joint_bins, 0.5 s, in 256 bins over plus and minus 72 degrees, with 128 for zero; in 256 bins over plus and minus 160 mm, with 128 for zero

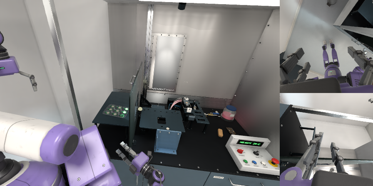R joints -44 3 41 126 -29 54 -13, 193 -402 235, 98 17 10, -8 -10 99, 33. L joints 141 48 -71 81 -58 111 -107, 487 -24 584, 0 0 -100, 0 -100 0, 128. Torso joints 479. Camera -249 -135 891, 67 -57 -48, -63 -78 5

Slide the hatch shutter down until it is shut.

135 121 113 136 117 104 129 65 128 128 128 128 128 128 128 255 128
